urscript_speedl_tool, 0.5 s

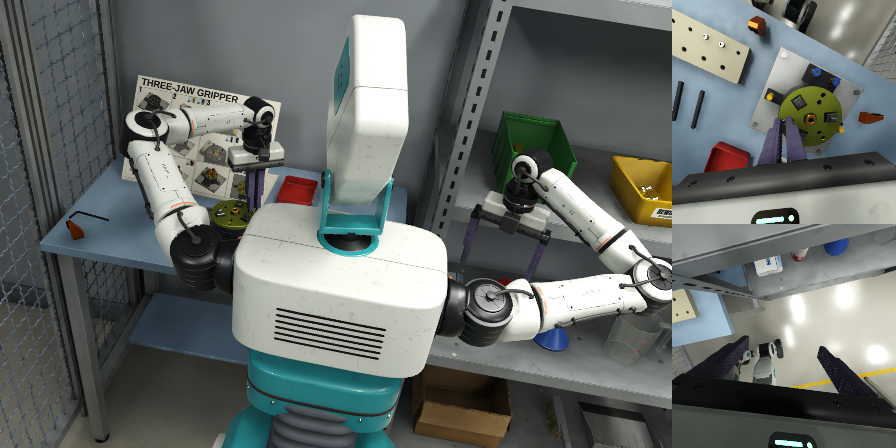R 448 787 997, 0 100 0, 88 0 -47, 128. L -107 867 1263, 0 100 0, -90 0 -44, 8. Base. Camera 969, 7 58 81, 99 -12 0

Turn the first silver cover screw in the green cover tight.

speedl(in_tool([0.000, 0.000, 0.000, 0.00, 0.00, 0.00]), a=5) # right
rq_move(0) # right
speedl(in_tool([0.002, 0.000, 0.002, 0.00, 0.00, 0.86]), a=5) # left
rq_move(255) # left
set_base([0.000, 0.000, 0.000])
